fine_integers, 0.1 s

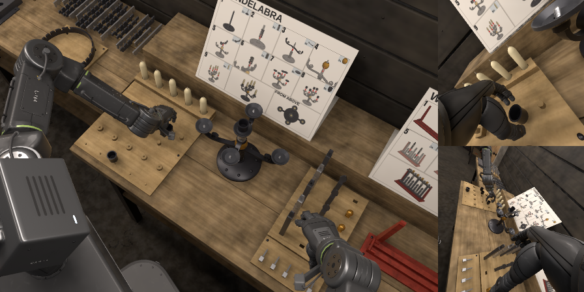R 471 -225 324, 0 0 -100, 44 90 0, 81, tips 13 -10 103, 18 89 104, 3 89 105, -11 90 102, -24 88 86. L 460 339 41, 0 0 -100, -83 -56 0, 46, tips 12 -10 104, 20 -68 105, 5 -69 105, -8 -34 55, -18 -33 50. Base. Camera 188 -290 1190, 28 37 -89, 80 -59 1
47123,-22526,32417,-7110,-30588,-8,8060,1255,-1028,10332,1773,8899,10427,333,8949,10526,-1052,8991,10217,-2365,8785,8575,46033,33895,4078,27704,-14806,1,4616,1246,-991,10445,2014,-6849,10548,525,-6886,10511,-843,-3421,5527,-1788,-3262,5012,0,0,0

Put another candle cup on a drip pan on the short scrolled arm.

47113,-22503,32425,-7107,-30582,-20,8060,1253,-1026,10332,1776,8898,10428,330,8947,10526,-1056,8989,10218,-2367,8783,8577,46034,33901,3109,27763,-14838,-90,3740,1246,-1491,10445,2014,-6349,10548,525,-6386,10511,-847,-3426,5491,-1765,-3264,5023,3,0,0
